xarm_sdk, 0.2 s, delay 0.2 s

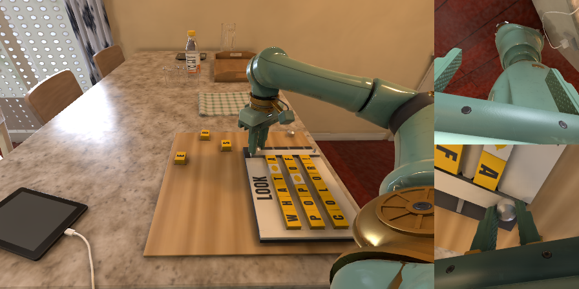R 406 -467 59, 0 0 -100, 12 99 1, 24. L 320 188 315, 0 0 -100, 0 -100 0, 110. Base. Head -45 36. Camera 154 -63 405, 57 -57 -59, -71 -71 0
right.set_servo_cartesian([406.3, -467.2, 59.2, 179.7, 0.2, 173.3])
right.set_gripper_position(186)
left.set_servo_cartesian([320.1, 188.3, 314.9, -179.9, 0.1, 0.0])
left.set_gripper_position(850)
base.move(0.0, 0.0, 0.0)
head.move(-45.0, 36.0)

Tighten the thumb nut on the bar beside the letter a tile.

right.set_servo_cartesian([406.6, -466.1, 59.8, 179.8, -0.4, 124.2])
right.set_gripper_position(150)
left.set_servo_cartesian([320.2, 188.8, 314.8, -179.9, 0.1, 0.0])
base.move(0.0, -0.1, 0.0)
